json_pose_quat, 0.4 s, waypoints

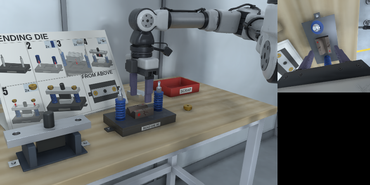R 613 108 812, 0 0 -100, -100 0 0, 68. Base. Camera 1 538 1061, 78 -54 -31, -56 -83 2
{"arm": {"position": [0.613, 0.108, 0.812], "rotation": [0.001, 0.707, -0.707, 0.002], "gripper": 0.068}, "base": [0.000, 0.000, 0.000]}

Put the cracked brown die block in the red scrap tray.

{"arm": {"position": [0.613, 0.108, 0.766], "rotation": [0.002, 0.703, -0.711, 0.003]}}
